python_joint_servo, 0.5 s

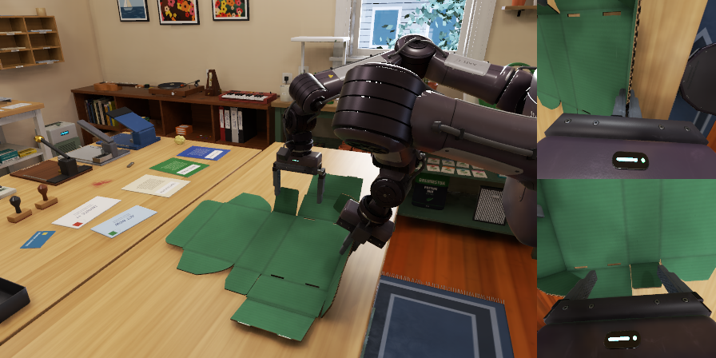R joints 108 11 -119 66 -73 26 55, 593 -96 973, 0 0 -100, 100 -1 0, 110. L joints 108 19 -120 121 -57 -22 99, 430 21 911, 39 -13 -91, -92 -5 -39, 3. Torso joints 730. Base. Camera 294 760 1416, 38 -83 -40, -91 -41 -1
right.servo_j([1.879, 0.195, -2.084, 1.151, -1.276, 0.452, 0.953])
right.gripper.move(0.110)
left.servo_j([1.876, 0.327, -2.092, 2.104, -0.989, -0.379, 1.724])
left.gripper.move(0.003)
torso.move(0.730)
base.move(0.000, 0.000, 0.000)

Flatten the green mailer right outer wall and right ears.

right.servo_j([1.900, 0.214, -2.102, 1.215, -1.248, 0.453, 0.995])
left.servo_j([1.873, 0.348, -2.094, 2.105, -0.971, -0.375, 1.707])
torso.move(0.731)
